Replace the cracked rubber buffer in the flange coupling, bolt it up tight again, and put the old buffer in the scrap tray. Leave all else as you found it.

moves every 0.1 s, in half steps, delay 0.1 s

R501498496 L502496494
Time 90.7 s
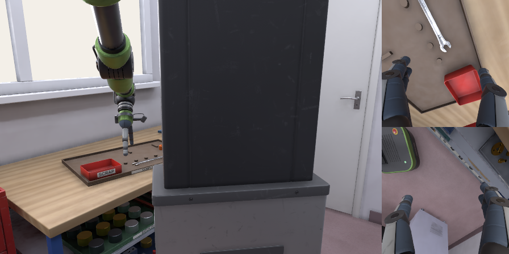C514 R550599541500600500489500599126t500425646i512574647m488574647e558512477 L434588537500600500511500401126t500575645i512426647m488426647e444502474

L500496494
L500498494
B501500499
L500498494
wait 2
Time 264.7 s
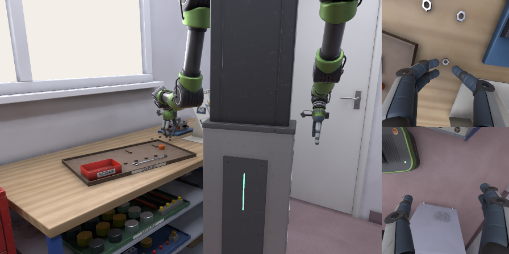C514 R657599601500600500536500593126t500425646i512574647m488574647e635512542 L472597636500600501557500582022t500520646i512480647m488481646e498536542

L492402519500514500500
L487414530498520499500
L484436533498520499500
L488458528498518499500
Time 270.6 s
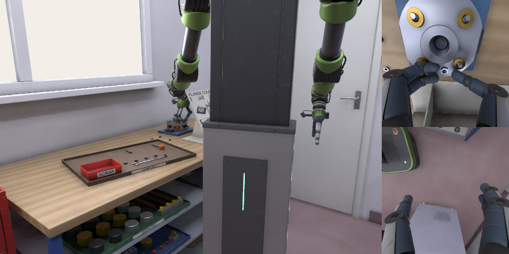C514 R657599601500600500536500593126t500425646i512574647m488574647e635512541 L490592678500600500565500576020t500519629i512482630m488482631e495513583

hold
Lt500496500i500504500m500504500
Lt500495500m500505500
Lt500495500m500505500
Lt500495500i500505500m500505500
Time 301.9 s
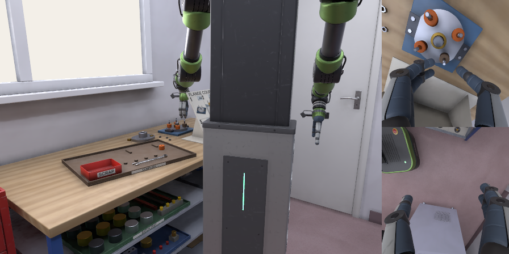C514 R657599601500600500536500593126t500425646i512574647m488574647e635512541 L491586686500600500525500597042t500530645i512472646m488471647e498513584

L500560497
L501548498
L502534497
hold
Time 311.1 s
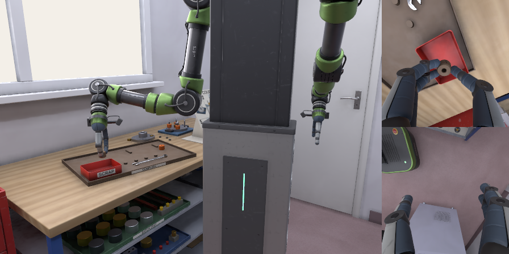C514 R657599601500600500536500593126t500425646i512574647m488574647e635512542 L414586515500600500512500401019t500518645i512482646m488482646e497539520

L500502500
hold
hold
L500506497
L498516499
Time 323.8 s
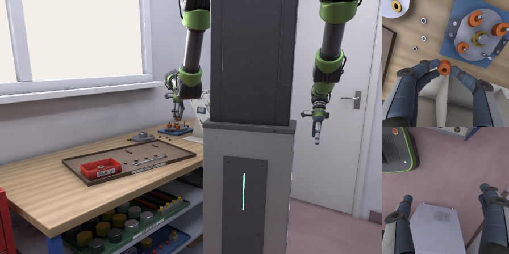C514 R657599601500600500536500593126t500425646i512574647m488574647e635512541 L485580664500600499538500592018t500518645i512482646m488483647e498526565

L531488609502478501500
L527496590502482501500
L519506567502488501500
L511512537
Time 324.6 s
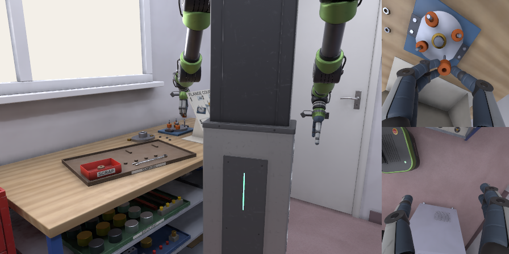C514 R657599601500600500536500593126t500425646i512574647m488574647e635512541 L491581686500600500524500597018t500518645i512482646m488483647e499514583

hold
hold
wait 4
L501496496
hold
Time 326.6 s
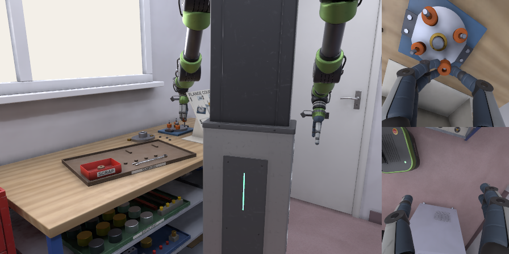C514 R657599601500600500536500593126t500425646i512574647m488574647e635512541 L491590686500600500524500597018t500518645i512482646m488483647e498511585

L501534496
L501522496
L501512496
hold
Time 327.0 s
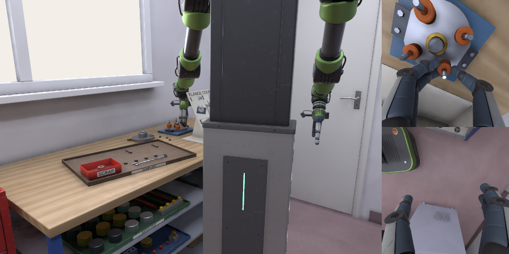C514 R657599601500600500536500593126t500425646i512574647m488574647e635512541 L491596686500600500524500597019t500518645i512482646m488483647e498509588

hold
hold
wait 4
Lt500495498i500504499m500505498
Lt500499500i500501500m500501500
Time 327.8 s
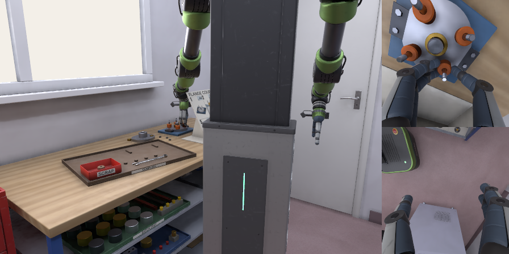C514 R657599601500600500536500593126t500425646i512574647m488574647e635512541 L491596686500600500524500597019t500518645i512482646m488483646e498508588

Lt500501500i500498500m500498500
Lt500502500i500497500m500497500
Lt500503500i500496500m500496500
Lt500508500i500492500m500491500
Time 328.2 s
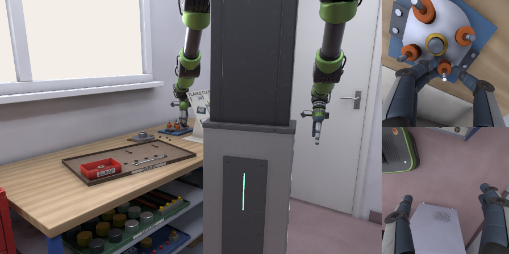C514 R657599601500600500536500593126t500425646i512574647m488574647e635512541 L491596686500600500524500597024t500521645i512479646m488480647e498508588

Lt500508500
hold
hold
hold
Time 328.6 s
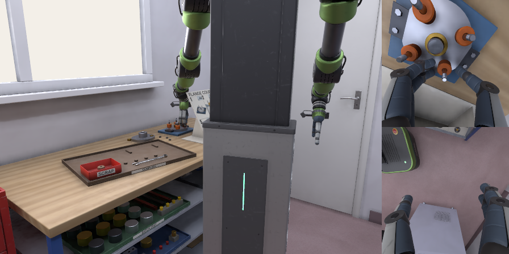C514 R657599601500600500536500593126t500425646i512574647m488574647e635512541 L491596686500600500524500597040t500529645i512472646m488472647e498509588

L502492497
L502484497
L502470497
L501454496
L501442496
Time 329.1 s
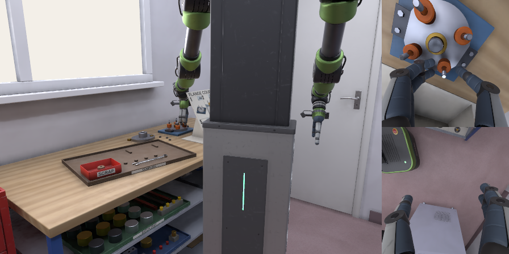C514 R657599601500600500536500593126t500425646i512574647m488574647e635512541 L491593686500600500524500597040t500529645i512472646m488472647e498511586

L501434496
L499440494
L501452496
L501470496
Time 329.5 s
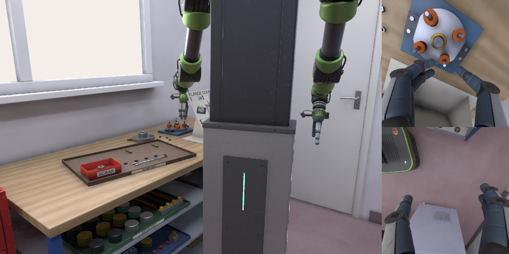C514 R657599601500600500536500593126t500425646i512574647m488574647e635512541 L490583686500600501524499597040t500529645i512472646m488472647e499514583

hold
hold
hold
hold
hold
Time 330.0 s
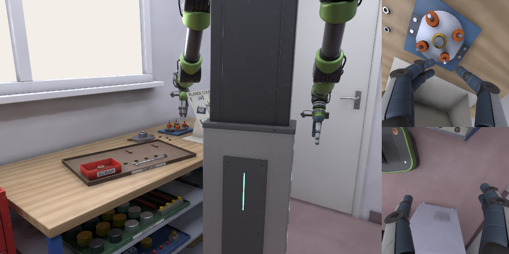C514 R657599601500600500536500593126t500425646i512574647m488574647e635512541 L491581686500600500524500597040t500529645i512472646m488472647e499514583

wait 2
Lt500502501i500497501m500498501
Lt500513503i500486503m500487503
Lt500527504i500475504m500470504
Lt500536500i500463500m500465500
Lt500532497i500467497m500468496
Lt500521496i500478496m500480496
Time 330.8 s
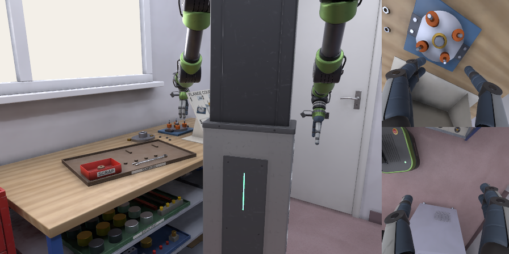C514 R657599601500600500536500593126t500425646i512574647m488574647e635512541 L491581686500600500524500597101t500560649i512441650m488441650e499514583

hold
hold
hold
L491494489500502500500t500492500i500509500m500508500
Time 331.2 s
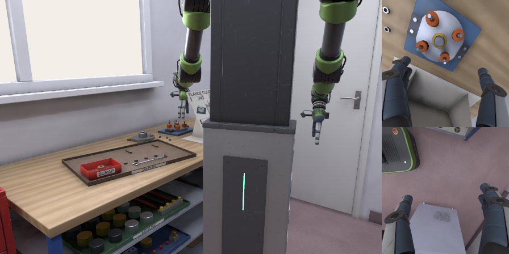C514 R657599601500600500536500593126t500425646i512574647m488574647e635512541 L491581686500600500524500597126t500575646i512426646m488426647e499514583

L478490480500504500500t500488500i500512500m500512500
L456486462502508501500t500489500i500512500m500511500
L437484446503512500500t500490499i500511499m500510499
L422488433503514500500t500489500i500511500m500510500
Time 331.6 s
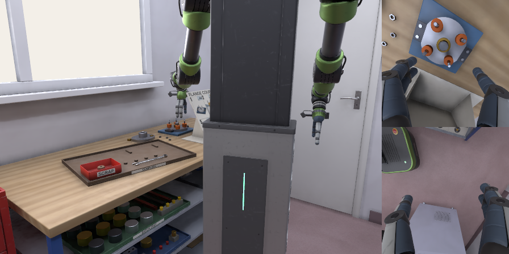C514 R657599601500600500536500593126t500425646i512574647m488574647e635512541 L485580681500600501528499596104t500561646i512441647m488440647e496518578

L412494427504516498500t500489500i500512500m500511500
L407504423504516498500t500488500i500513499m500511500
L406512422504518498500t500489497i500512495m500511498
L407518423503518500500t500489492i500512489m500511493
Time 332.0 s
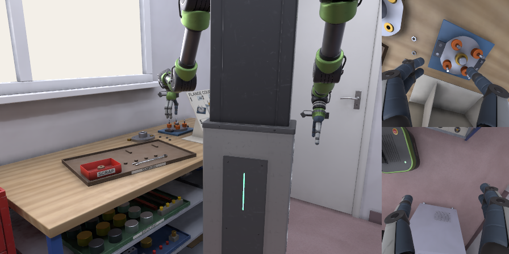C514 R657599601500600500536500593126t500425646i512574647m488574647e635512541 L469580669501600504537496593075t500547645i512457645m488453646e491524568

L409524424503518500500t500491490i500505493m500511489
L409526424500516500500t500495493i500503494m500505493
L408528426500516500500t500498498i500500499m500499500
L409528424500516500500t500494499i500506497m500503500
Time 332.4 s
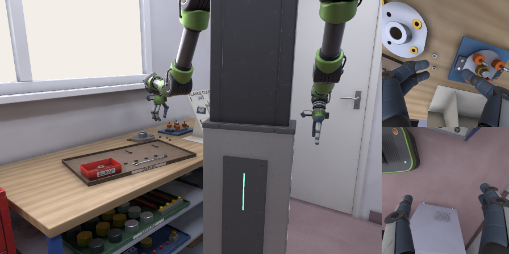C514 R657599601500600500536500593126t500425646i512574647m488574647e635512541 L453584656502600504546495589058t500538636i512464636m488463638e485526562

L411530425500518500500t500499499i500501500m500501499
L416528429499516502500t500495498i500504499m500505498
L423526436497514500500t500491497i500506499m500508498
L439520448497512500500t500488496i500508498m500509498
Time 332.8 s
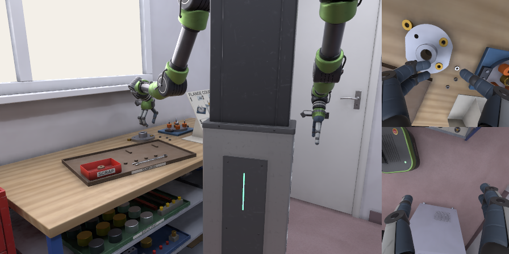C514 R657599601500600500536500593126t500425646i512574647m488574647e635512541 L439590645502600504555495584047t500532634i512468635m488467637e479526558

L456516462t500505500i500496500m500497498
L477508477500506500500t500509501m500494499
hold
hold
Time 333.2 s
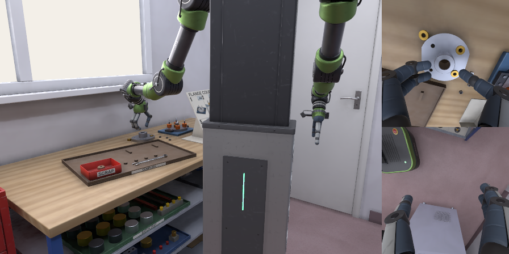C514 R657599601500600500536500593126t500425646i512574647m488574647e635512542 L433592640503600503558496581053t500535634i512465635m488465635e476525557

Li500499500
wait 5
L501498498
hold
hold
hold
L501502498
L501510498
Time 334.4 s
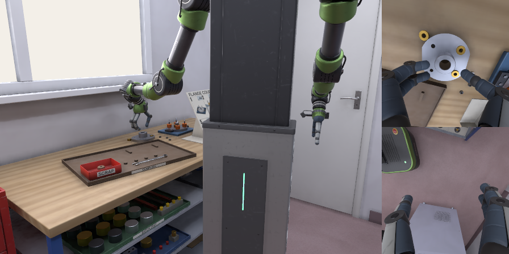C514 R657599601500600500536500593126t500425646i512574647m488574647e635512542 L433592640503600503558496581055t500536634i512465635m488465635e476525558

L503522500
L503532500
L504538498
L504540498
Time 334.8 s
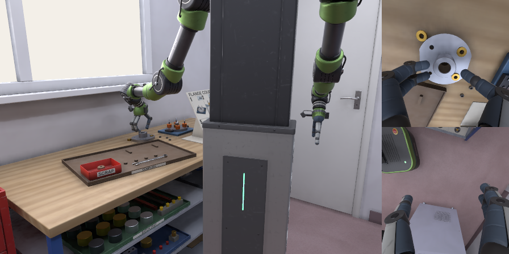C514 R657599601500600500536500593126t500425646i512574647m488574647e635512542 L433597641503600503558496581055t500536634i512465635m488465635e475524559

L504532498
L504522498
L501510498
hold
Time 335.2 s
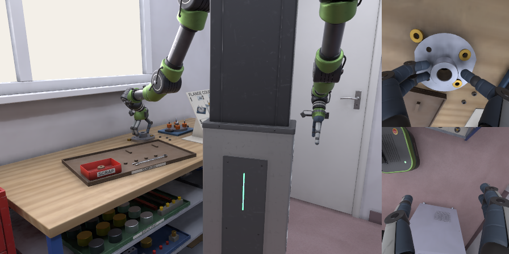C514 R657599601500600500536500593126t500425646i512574647m488574647e635512542 L433602641503600503558496581055t500536634i512465635m488465635e474523560

L501498498500500500500
L502498497t500496495i500504495m500504495
Lt500495495i500505495m500505495
Lt500495496i500505496
Lt500496499i500504499m500504499
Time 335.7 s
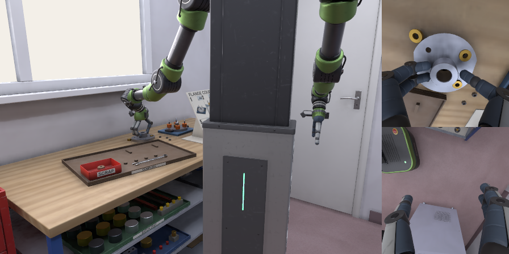C514 R657599601500600500536500593126t500425646i512574647m488574647e635512541 L433602641503600503558496581046t500532630i512469631m488469631e474523560

Lt500495500i500505500m500505500
Lt500495500i500502500m500501500
Lt500497498i500502499m500502499
Lt500490495i500507497m500508497
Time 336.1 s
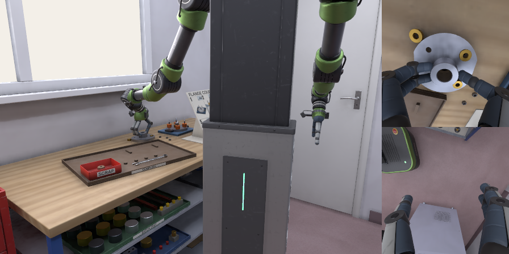C514 R657599601500600500536500593126t500425646i512574647m488574647e635512542 L433602641503600503558496581042t500529630i512471631m488470631e474523560

Lt500484491i500513495m500513495
Lt500483491i500514494m500514494
Lt500483492i500514495m500515495
Lm500515495
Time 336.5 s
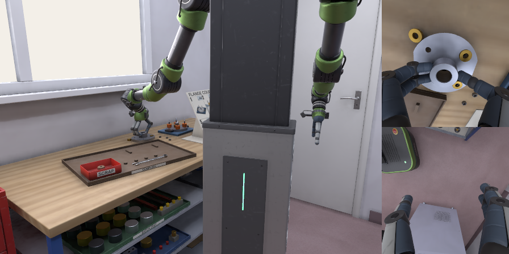C514 R657599601500600500536500593126t500425646i512574647m488574647e635512541 L433603641503600503558496581039t500527628i512472630m488471630e474523560

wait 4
L500494497
hold
hold
L501494498
hold
L502492497
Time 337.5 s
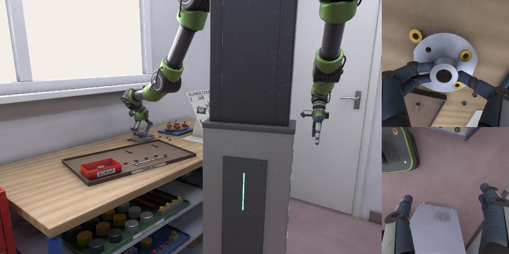C514 R657599601500600500536500593126t500425646i512574647m488574647e635512541 L433603641503600503558496581039t500527628i512472630m488471630e474523560

L502490497
L502486497
L504482498500500503500
L504478498499500504500
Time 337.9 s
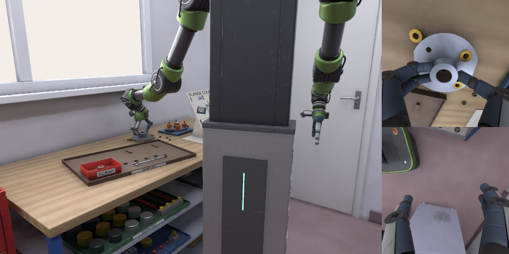C514 R657599601500600500536500593126t500425646i512574647m488574647e635512541 L433602641503600503558496581039t500527628i512472630m488471631e475524559

L507476497499500509500
L507474497499500509500
L507478497
L503484500499500504500
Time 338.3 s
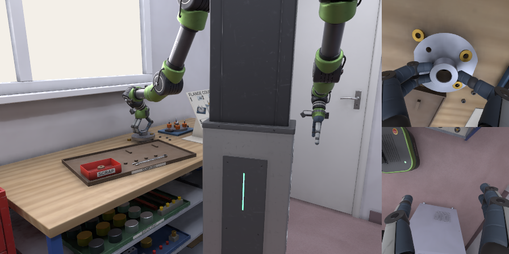C514 R657599601500600500536500593126t500425646i512574647m488574647e635512541 L434599641498600502558499581039t500527628i512472630m488471631e477525558

L501490498
hold
hold
Lt500484493i500514494m500515493
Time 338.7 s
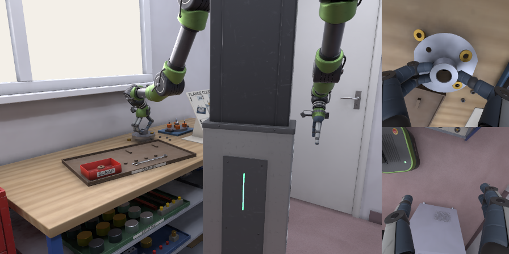C514 R657599601500600500536500593126t500425646i512574647m488574647e635512541 L434598641497600502558500581039t500527628i512472630m488471631e478525558

hold
hold
hold
hold
L501496496
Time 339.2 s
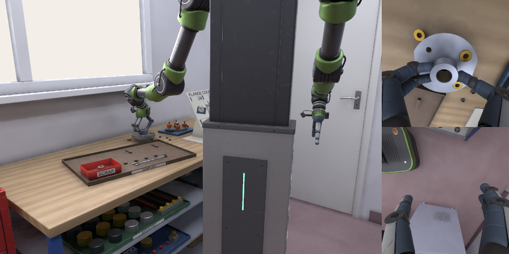C514 R657599601500600500536500593126t500425646i512574647m488574647e635512541 L434598641497600502558500581039t500527628i512472630m488471630e478526558

hold
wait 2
L506486499
L509478504
L516464511
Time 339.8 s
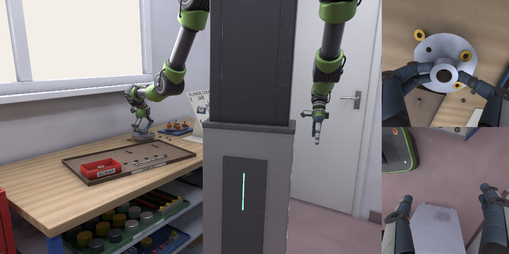C514 R657599601500600500536500593126t500425646i512574647m488574647e635512541 L434598641497600502558500581039t500527628i512472630m488471630e478526558

L522452518
L530438523
L535428530
L542428534
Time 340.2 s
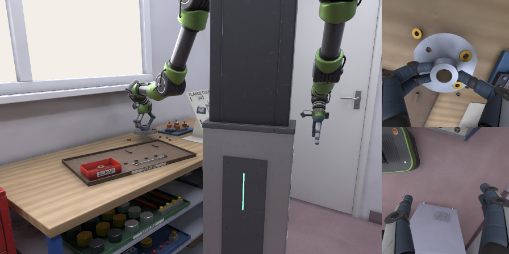C514 R657599601500600500536500593126t500425646i512574647m488574647e635512541 L438591644497600502558500581039t500527628i512472630m488471630e480526559

L546434539
L553450547
L558462553500498500500
L564476559
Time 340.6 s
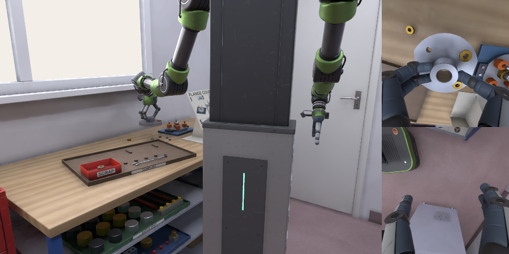C514 R657599601500600500536500593126t500425646i512574647m488574647e635512541 L446581652497600502558500581039t500527628i512472630m488471630e482525562

L569486563
L572492565
L572492565503498500500
L572492565
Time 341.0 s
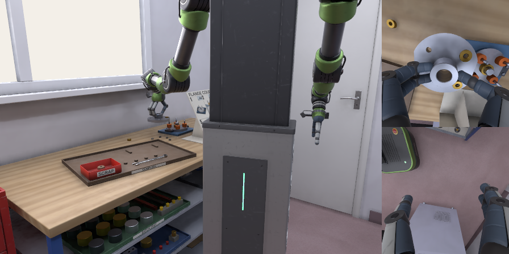C514 R657599601500600500536500593126t500425646i512574647m488574647e635512541 L457580663497600501557501582039t500527628i512472630m488471630e485522569

L573492563
L573492563500498500500
L571492562
L565496557
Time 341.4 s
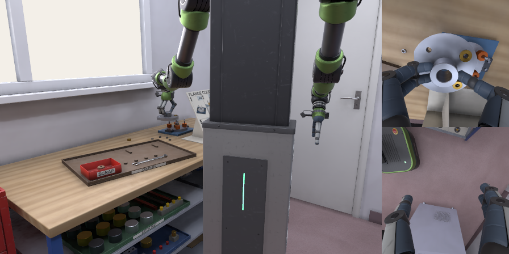C514 R657599601500600500536500593126t500425646i512574647m488574647e635512541 L469580674497600502556500583039t500527628i512472630m488471630e489516578

L556498549502498501500
L544500535
L530502523t500485494i500514494
L518502510
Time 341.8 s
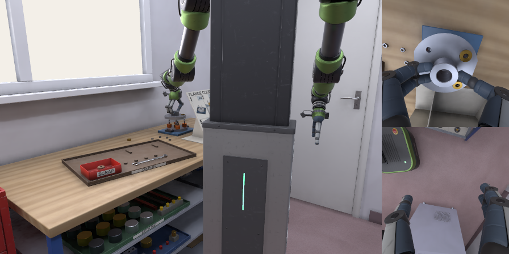C514 R657599601500600500536500593126t500425646i512574647m488574647e635512541 L478581683497600502556501583039t500528628i512472630m488471630e491511584

L508500503
hold
hold
hold
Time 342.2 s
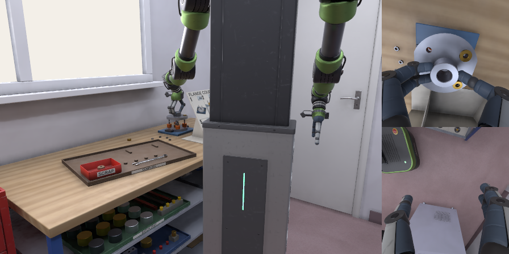C514 R657599601500600500536500593126t500425646i512574647m488574647e635512541 L479582684497600502555500583039t500528629i512472630m488472630e492510585

hold
hold
L501494496
hold
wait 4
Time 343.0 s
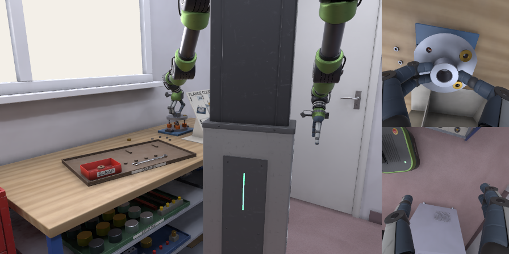C514 R657599601500600500536500593126t500425646i512574647m488574647e635512541 L479582684497600502555500583039t500528629i512472630m488472630e492510585

hold
L502490494
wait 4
L501494496
L501494496
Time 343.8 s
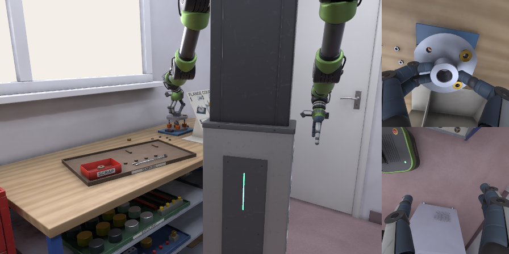C514 R657599601500600500536500593126t500425646i512574647m488574647e635512541 L479582684497600502555500583039t500528629i512472630m488472630e492511585

L499496494502500501500
hold
hold
hold
hold
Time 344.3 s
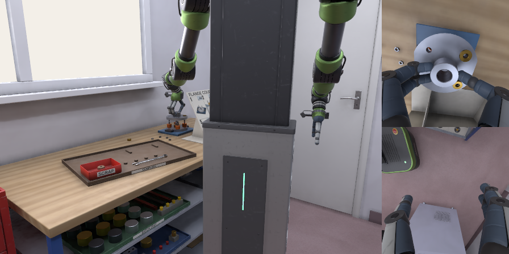C514 R657599601500600500536500593126t500425646i512574647m488574647e635512541 L479582684496600503555500583039t500528629i512472630m488472630e492511584

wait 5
L501494496
L501496496
L501500496502500501500
L501504496
L501506496
L502508497
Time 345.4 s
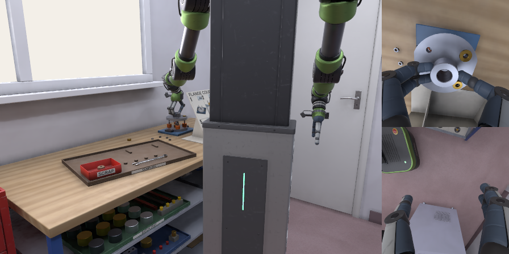C514 R657599601500600500536500593126t500425646i512574647m488574647e635512541 L479584684496600503555500583039t500528629i512472630m488472630e492511584

L502508497
L502510497
L502510497
L501510496
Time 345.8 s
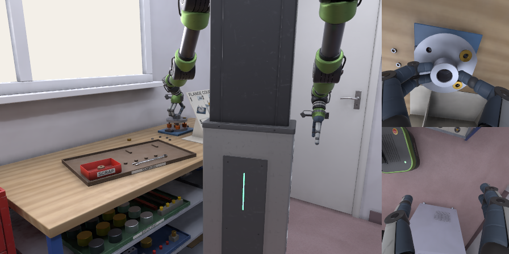C514 R657599601500600500536500593126t500425646i512574647m488574647e635512541 L479587684496600503555500583039t500528629i512472630m488472630e491510585

L501510496
L501508496
L501506496
L502504497
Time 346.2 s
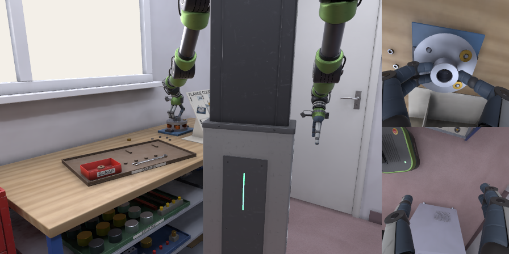C514 R657599601500600500536500593126t500425646i512574647m488574647e635512541 L479589684496600503555500583039t500528629i512472630m488472630e491509586

L502502497
hold
hold
hold
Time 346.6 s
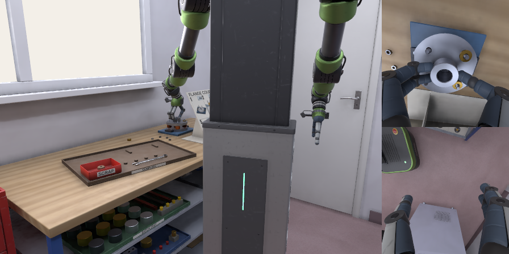C514 R657599601500600500536500593126t500425646i512574647m488574647e635512541 L479591684496600503555500583039t500528629i512473630m488472630e491508587

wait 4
L502498494t500492497i500507497m500507498
Lt500499500i500501500m500501500
Lt500502500i500499500m500499500
Lt500503500i500497500m500497500
Lt500503501i500496501m500496502
Lt500505504i500495504m500495505
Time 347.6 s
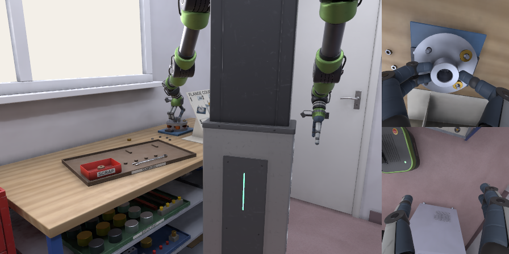C514 R657599601500600500536500593126t500425646i512574647m488574647e635512541 L479591684496600503555500583045t500532629i512470631m488469631e491508587

Lm500497503
hold
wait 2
L502492497
L502482497
